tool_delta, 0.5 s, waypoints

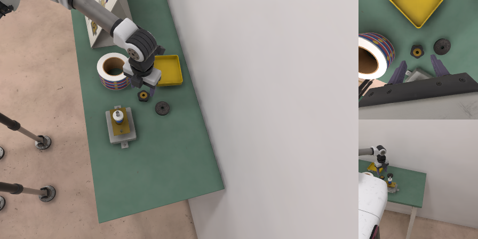R -22 724 388, 2 100 -3, 91 -3 -42, 63. Camera 805, 14 92 35, 99 -15 0

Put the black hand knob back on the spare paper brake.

R504499565503502490500
